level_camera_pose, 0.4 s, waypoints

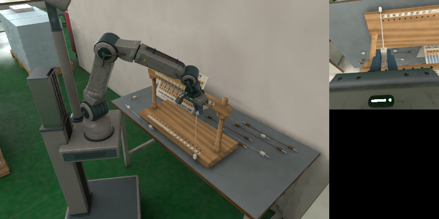R 167 643 961, 27 94 22, -63 0 77, 13. Base. Camera 977, 0 55 83, 100 0 0
R542661490527594522437500577013 B500500500

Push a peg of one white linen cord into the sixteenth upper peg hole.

R542661490528594521437501578000
